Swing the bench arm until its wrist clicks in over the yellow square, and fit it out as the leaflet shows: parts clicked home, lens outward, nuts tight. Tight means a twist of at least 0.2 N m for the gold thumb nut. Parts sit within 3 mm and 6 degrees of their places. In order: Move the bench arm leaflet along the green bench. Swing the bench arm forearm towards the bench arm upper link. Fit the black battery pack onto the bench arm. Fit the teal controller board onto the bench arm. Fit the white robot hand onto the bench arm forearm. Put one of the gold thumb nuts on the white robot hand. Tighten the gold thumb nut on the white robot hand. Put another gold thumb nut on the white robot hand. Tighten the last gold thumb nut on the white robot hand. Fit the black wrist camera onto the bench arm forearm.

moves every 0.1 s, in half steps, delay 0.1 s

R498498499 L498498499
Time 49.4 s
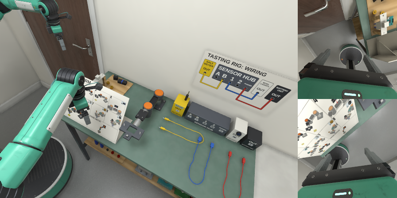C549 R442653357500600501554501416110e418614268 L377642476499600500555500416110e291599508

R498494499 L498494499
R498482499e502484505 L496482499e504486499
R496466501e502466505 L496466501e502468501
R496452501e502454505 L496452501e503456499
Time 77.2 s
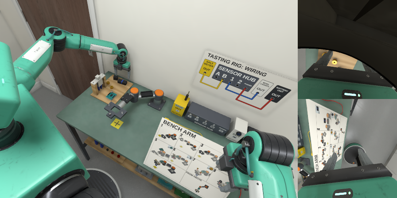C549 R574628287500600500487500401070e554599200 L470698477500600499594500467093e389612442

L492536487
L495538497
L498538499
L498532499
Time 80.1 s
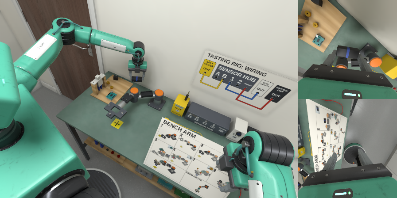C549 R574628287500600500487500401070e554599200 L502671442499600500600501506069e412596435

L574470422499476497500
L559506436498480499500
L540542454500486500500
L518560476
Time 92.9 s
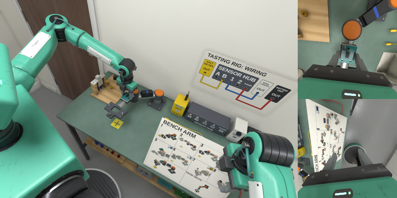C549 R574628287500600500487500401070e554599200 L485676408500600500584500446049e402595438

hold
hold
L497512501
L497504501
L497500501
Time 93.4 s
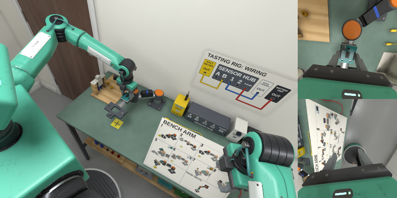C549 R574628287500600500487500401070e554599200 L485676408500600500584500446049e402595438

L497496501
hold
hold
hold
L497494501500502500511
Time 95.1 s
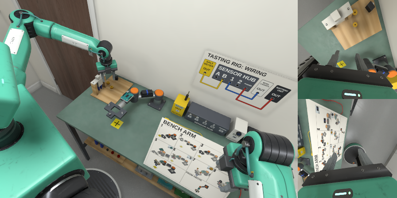C549 R574628287500600500487500401070e554599200 L450671438500600500586500550052e359595437

L407520575500420500497e418526482
L418518566500430500500e437522482
L433514554500444500500
L462506532502466501500
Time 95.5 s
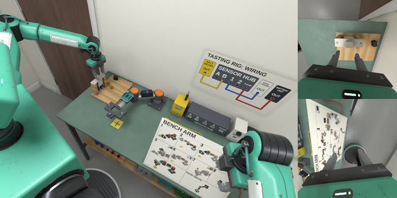C549 R574628287500600500487500401070e554599200 L432675452501600500549500587049e343600433

L487500508
hold
hold
hold
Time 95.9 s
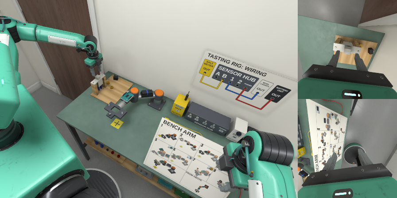C549 R574628287500600500487500401070e554599200 L431676453500600500545500589049e342600433

hold
L498516499500500500496
L498534499500502500500
L498540499
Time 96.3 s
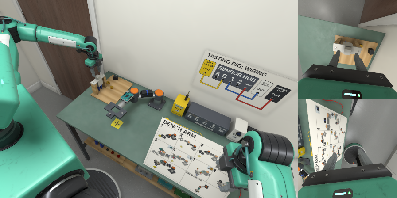C549 R574628287500600500487500401070e554599200 L431679453500600500546500589045e343601433

L498532499
L498524499
L498516499
L498508499
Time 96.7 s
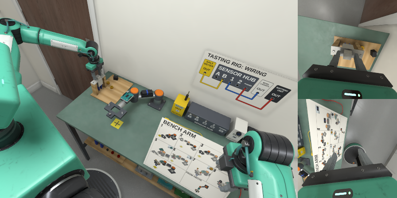C549 R574628287500600500487500401070e554599200 L431685453500600500546500589045e344603434

L499504497500500500460
L499502497500500500460
L498502499500500500462
hold
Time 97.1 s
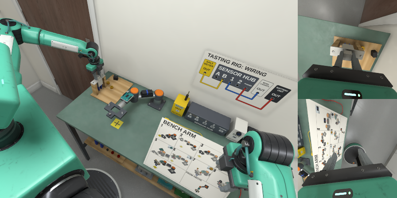C549 R574628287500600500487500401070e554599200 L431686453500600500546500589025e344603434

hold
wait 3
L498470499
L498436499
L501400496500498500500
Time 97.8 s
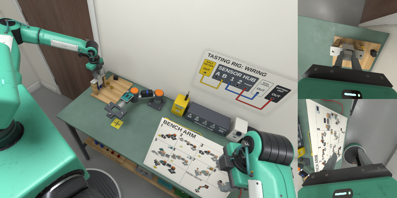C549 R574628288500600500487500401070e554599200 L431680453500600500546500589025e343602433

L501382488500494500500
L510374478500488500500
L520378463500478500500e511460498
L532390442500466500500e526452501
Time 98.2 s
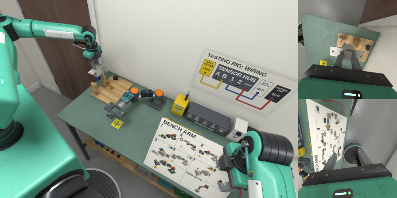C549 R574628287500600500487500401070e554599200 L433655449500600500537500593025e342596432

L541406424498454499500e535448502
L552428407498444499500e548448503
L559448397500438500500e559448505
L561468390500434500500e570444503
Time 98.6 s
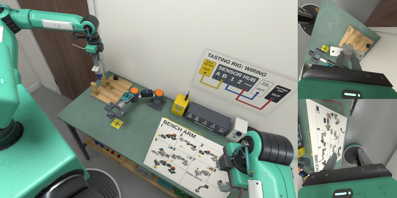C549 R574628287500600500487500401070e554599200 L444640431500600500499500600025e351585432

L561480390498434499500
L563486388498432499500
L563488388499432497500e590442490
L561500390499432497500e595440484
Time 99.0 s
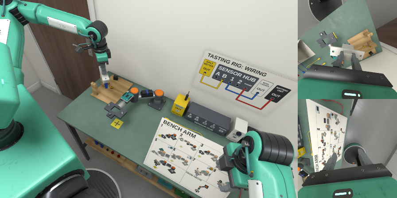C549 R574628287500600500487500401070e554599200 L458636408500600501451499587025e368573431

L559514393498434499500e601448481
L550538411498444499500e595466484
L539560430498458499500e586486490
L523576455498472499500e568506499
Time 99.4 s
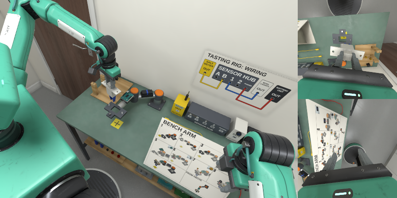C549 R575628287500600500487500401070e554599200 L469644389499600501420499561025e388565428

L512582474498482499500e554520505
L503576488e541526508
L499562494
L498534499
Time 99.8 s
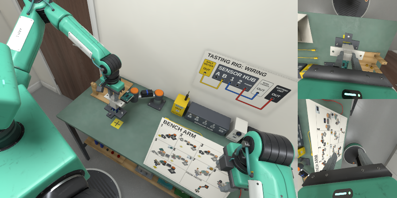C549 R574628287500600500487500401070e554599200 L471658385499600500416499554025e396568428

hold
hold
hold
hold
hold
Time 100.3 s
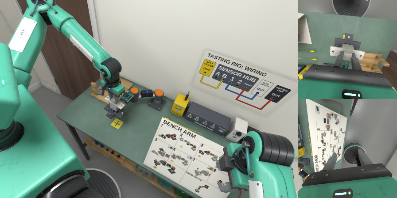C549 R574628287500600500487500401070e554599200 L471661385500600500416500554025e398570429

L496498499
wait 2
L497498501
hold
L497500501
L497504501
L498508499
L498510499501498498500
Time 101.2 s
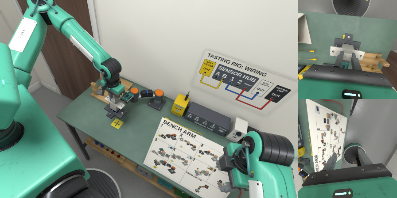C549 R574628287500600500487500401070e554599200 L471662385499600500416500554025e398570429

L498510499
L497510501
L496508499
L496506499
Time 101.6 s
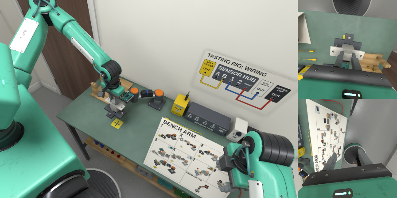C549 R574628287500600500487500401070e554599200 L471664385500600500415500553025e399571430

L497506501
L497504501
hold
hold
